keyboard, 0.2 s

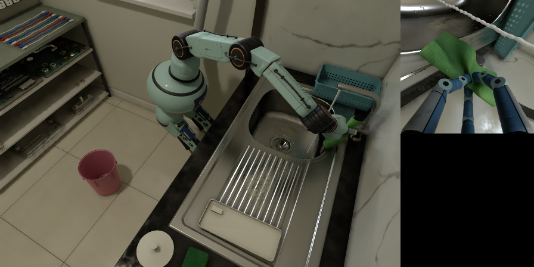R 554 790 667, 70 63 33, 56 -78 29, 6, tips 0 0 146, 11 12 147, -13 11 142. Base. Camera 1714, -1 77 64, 100 1 0

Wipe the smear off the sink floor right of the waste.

> d19 f11 s2 i2 q1 l2 z8
